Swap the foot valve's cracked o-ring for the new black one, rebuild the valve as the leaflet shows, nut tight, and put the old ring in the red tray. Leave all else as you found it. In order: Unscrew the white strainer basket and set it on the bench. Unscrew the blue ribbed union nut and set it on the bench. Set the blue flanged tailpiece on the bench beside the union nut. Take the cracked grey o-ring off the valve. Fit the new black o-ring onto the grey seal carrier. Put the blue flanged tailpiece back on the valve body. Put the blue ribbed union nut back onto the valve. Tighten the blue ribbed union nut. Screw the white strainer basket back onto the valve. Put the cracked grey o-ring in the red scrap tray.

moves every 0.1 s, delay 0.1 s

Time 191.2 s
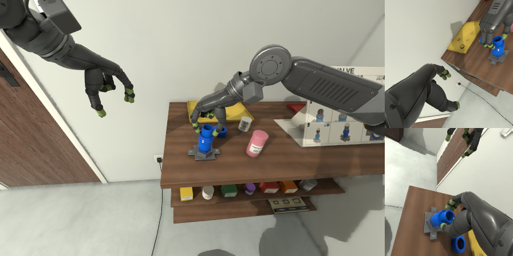C539 R513561327499600500406499535035t515522624i524571626m506572625r490540566l479539559e603530286 L452542325500600499463499407069t515495625i524411626m506410625r490460566l479461559e392541267 E492522

Rt500504500i500495500m500495500
Rt500504500i500494500m500495500
Rt500499500i500494500m501500500
Rt500503499i500498499m500498499
Rt501511497i499496498m500496498r500500498l500500498
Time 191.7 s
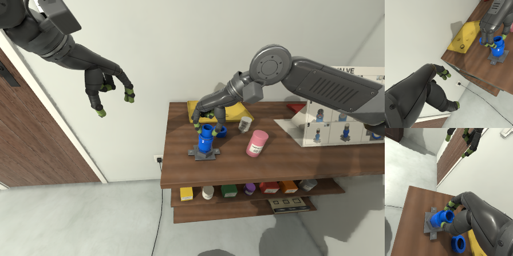C539 R513561327499600500406499535030t515522625i524565626m507568625r490540566l479539559e603530286 L452542325500600499463499407069t515495625i524411626m506410625r490460566l479461559e392541267 E492522

Rt501518496i499495498m499493498r500500497
Rt501513497m500494498l500500497
Rr500500497l501500497
Rr500500497
Rl501501498
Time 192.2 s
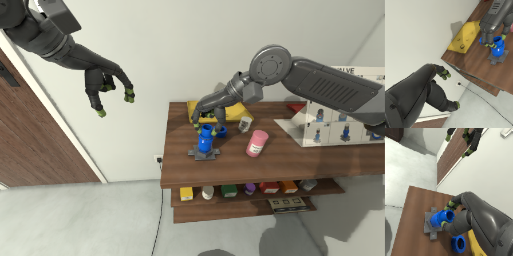C539 R513561327499600500406499535027t515525624i524566625m507568625r490540561l480539555e603530286 L452542325500600499463499407069t515495625i524411626m506410625r490460566l479461559e392541267 E492522

Rr500500497l500500498
Rt501513497m499493498l500500498
R500497499i499493498r500501497l500500498
R500496499
R500495499t501514497r500501498l500501499
R500495499r500501498l500501499
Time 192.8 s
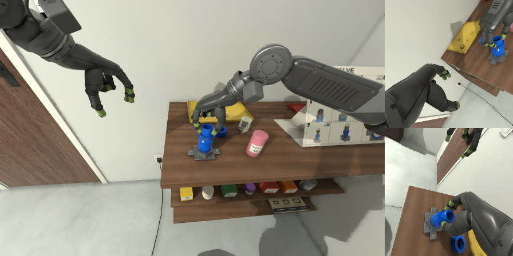C539 R513560327499600500406499535027t515525624i524566625m506568625r490541558l479540552e603530286 L452542325500600499463499407069t515495625i524411626m506410625r490460566l479461559e392541267 E492522

R500494499
R500493499t501515496m500493497r499501499l500501499
R500493499i499493498m500492497r499502499
R500492498
R500492498t501516496i499492498l500501500
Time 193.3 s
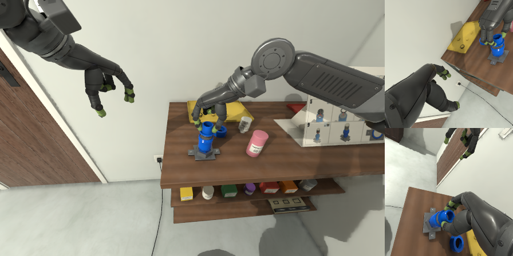C539 R514558327499600500406499535027t515525624i524566625m506567625r490543556l478541551e603529286 L452542325500600499463499407069t515495625i524411626m506410625r490460566l479461559e392541267 E492522

R500492498
R500493498
R500493499
R500493500
R501493500
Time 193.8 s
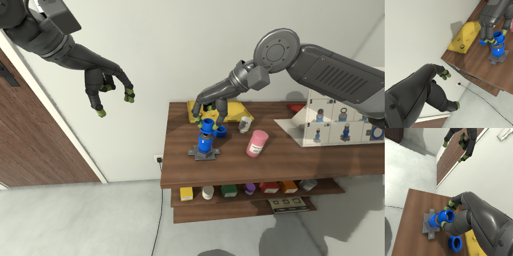C539 R513554327499600500406499535027t515525624i524566625m506567625r490543556l478542551e602528286 L452542325500600499463499407069t515495625i524411626m506410625r490460566l479461559e392541267 E492522

R501493500
R500493499
R500493499
R500494499
hold
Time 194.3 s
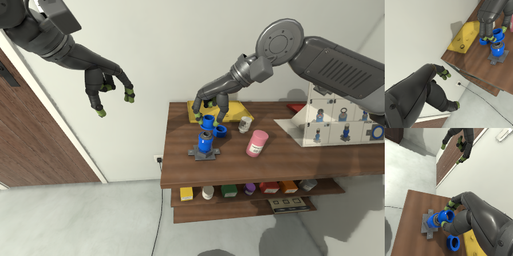C539 R514552327499600500406499535027t515525624i524566625m506567625r490543556l478542551e601527286 L452542325500600499463499407069t515495625i524411626m506410625r490460566l479461559e392541267 E492522

hold
hold
R498499506500504500500
R496500514500507500500
R494500521500510500500e488494505
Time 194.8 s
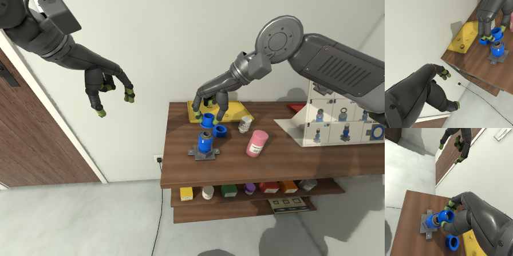C539 R513551330499600500408499540027t515525624i524566625m506567625r490543556l478542551e600527287 L452542325500600499463499407069t515495625i524411626m506410625r490460566l479461559e392541267 E492522

R493499524500511500500
R493498526500513500500
R494498526501514500500
R497502525501515500500
R500507524500515500500
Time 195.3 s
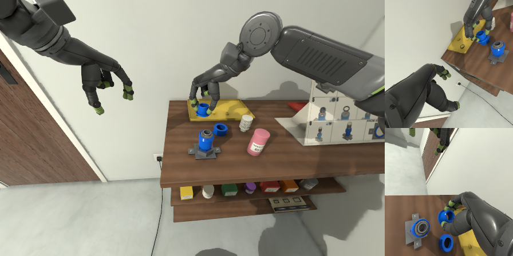C539 R510550342499600500419499559027t515525624i524566625m506567625r490543556l478542551e593522288 L452541324500600499462499407069t515495625i524411626m506410625r490460566l479461559e392540266 E492522

R500514525500516500500
R497522525501516500500e488501507
R495527520501513500500
R496527512501509500500
R498529505500505500500
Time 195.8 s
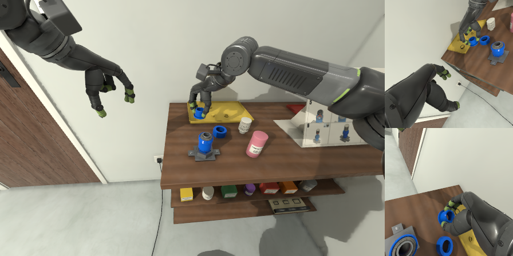C538 R508564354499600500435500576027t515525624i524566625m506567625r490543556l478542551e588526293 L452543326500600499463499407069t515495625i524411626m506410625r490460566l479461559e392541267 E492522

R499526501
R500525499e502508502
R501523498 Le501502503
R501521499e502508502
R501520499
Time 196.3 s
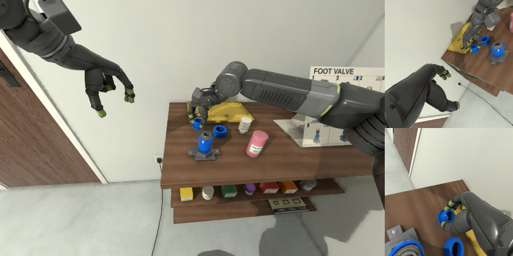C539 R508575353499600500437500577027t515525624i524566625m506567625r490543556l478542551e589529293 L452542325500600499463499407069t515495625i524411626m506410625r490460566l479461559e392540266 E492522

R500507500
hold
hold
R500499499
hold
hold
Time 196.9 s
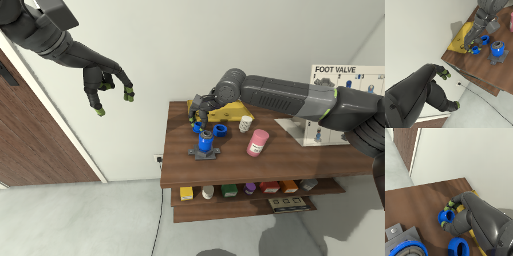C539 R508578354499600500437499577027t515525624i524566625m506567625r490543556l478542551e590530293 L452542325500600499463499407069t515495625i524411626m506410625r490460566l479461559e392540266 E492522

R500499499
R500500499
R500501499
R501501498
R501501498
R501501499
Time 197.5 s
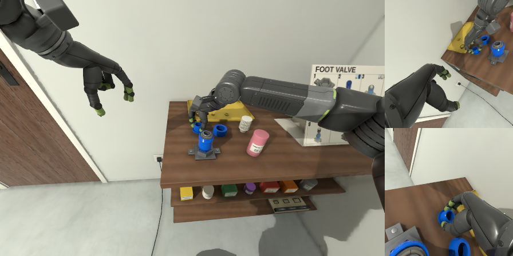C539 R508579353499600500437499577027t515525624i524566625m506567625r490543556l478542551e590531293 L452542325500600499463499407069t515495625i524411626m506410625r490460566l479461559e392540266 E492522

R500501499
R500501499
R500501499
R501501499
R500501499i498491498
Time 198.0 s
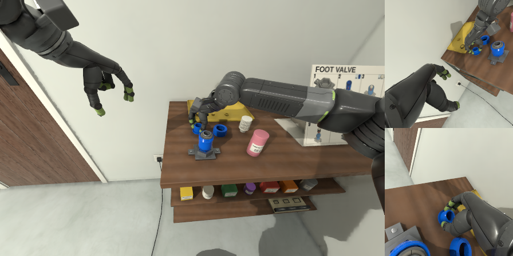C539 R508580354499600500437499577027t515525624i524566625m506567625r490543556l478542551e590531294 L452542325500600499463499407069t515495625i524411626m506410625r490460566l479461559e392540266 E492522

R500501499
R499501499
R500501499
hold
R501501499
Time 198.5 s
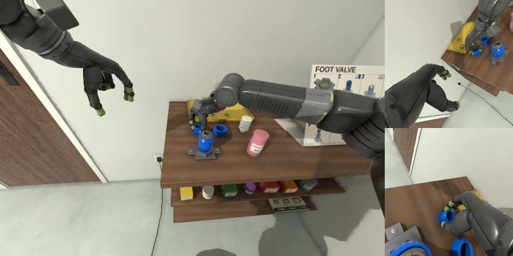C539 R508581353499600500437499577027t515525624i524566625m506567625r490543556l478542551e590532294 L452542325500600499463499407069t515495625i524411626m506410625r490460566l479461559e392540266 E492522

hold
R500501498
R500500498
R500501499
hold
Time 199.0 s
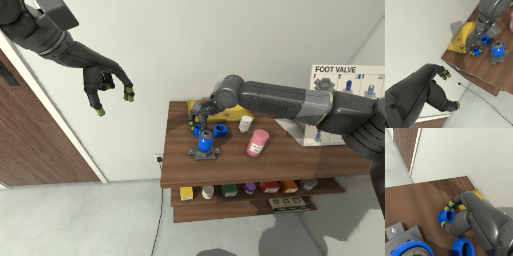C539 R508582353499600500437499577027t515525624i524566625m506567625r490543556l478542551e590532294 L452542325500600499463499407069t515495625i524411626m506410625r490460566l479461559e392540266 E492522

R501500500
R501500499
hold
hold
R501500499
R501501499
hold
hold
R501499499
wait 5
Rt500508498i499496499m500496499
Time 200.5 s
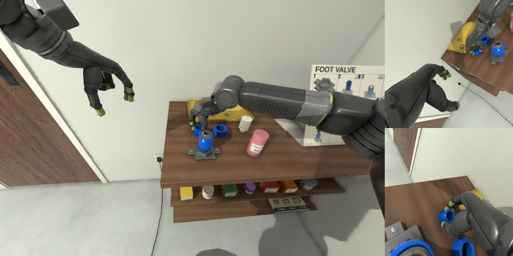C539 R508582353499600500437499577029t515523624i524566626m506568625r490543556l478542551e590532294 L452542325500600499463499407069t515495625i524411626m506410625r490460566l479461559e392540266 E492522

Rt500499500i500499500m500499500
Ri500501500m500501500
Rt500499500i500502500m500502500
Rt500499500i500503500m500503500
Rt500498500i500503500m500503500
Rt500492500i500510500m500508500r500498504l501498502
Rt500493500i500510500m500508500r500499503l500499502
Rr500498507l501498506
Rr500500504l500500504
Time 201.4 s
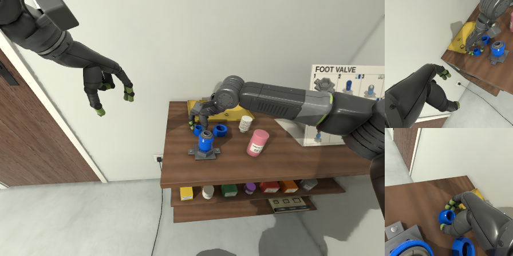C539 R508583353499600500437499577046t515516624i524577626m506577625r490542559l478541553e590532294 L452542325500600499463499407069t515495625i524411626m506410625r490460566l479461559e392540266 E492522

Rr500500504l500499502
Rr500500502l500500502
Rr500500502
Rr500500502
Rl500500502
Rr500499501
hold
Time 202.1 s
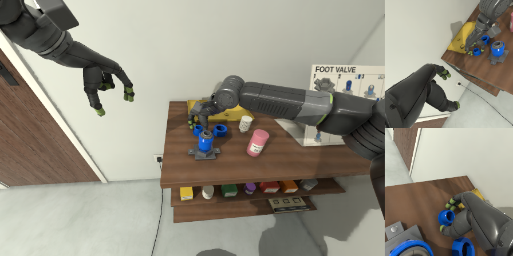C539 R508583353499600500437499577049t515515624i524579626m506578625r490541565l478540559e590532294 L452542325500600499463499407069t515495625i524411626m506410625r490460566l479461559e392540266 E492522

R500498499r500499501l501499501 L501499499i500499500
R500493499 L505500499t500495500i500502500m500503500r500500499
R500487500 L510500500500501500500t500499500i500501500m500501500
R500482500 L515501500t500496500m500502500
R500481499 L517501500500502500500t500501500i500499500
R500483498 L518502500i500501500
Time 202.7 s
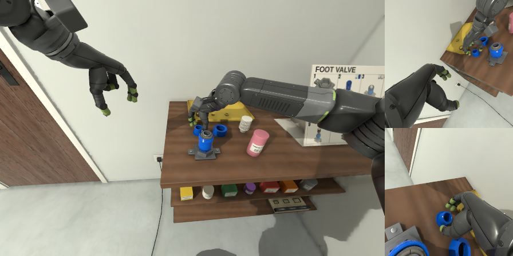C539 R508578354499600500437499577049t515515624i524579626m506578625r490540566l479539560e590530293 L456542325500600499462499408065t515493625i524412626m506412625r490460566l479461559e395540268 E492522

R500485500 L519502500500502500500t500501500
R500490504500501500500 L521503500500502500500t500496500m500502500
R501493509500502500500 L523504500500503500500t500499500m500501500
R502495515500503500500 L524504501t500497500i500501500m500502500
R503494521500503500500m500501500 L524503501501503500500t500492500i500505500m500505500r500499498l500500498
